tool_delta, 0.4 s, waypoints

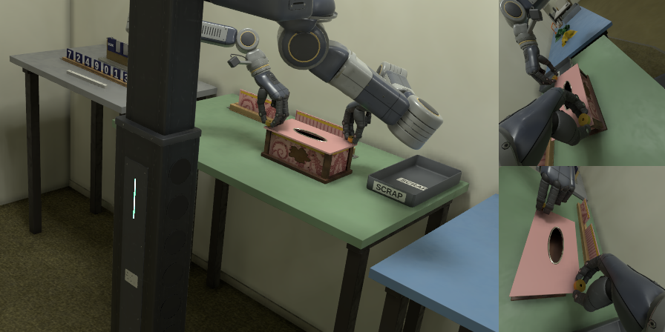R 356 653 1805, 1 100 -1, -32 1 95, 18, tips 16 31 124, 24 64 125, 6 65 124, -10 40 60, -21 40 55. L 124 652 1878, 0 100 1, -83 0 56, 18, tips 15 -31 124, 24 -64 125, 6 -64 125, -10 -40 59, -21 -39 54. Base. Camera 764, 4 39 92, 100 -10 0

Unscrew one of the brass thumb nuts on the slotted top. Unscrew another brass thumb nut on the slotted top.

R500500500500500418485t500512496i499492498m500495498r500501498l500501498 L500499500500501419485t501486496i499504499m500507497r499498498l500498497 B500500500
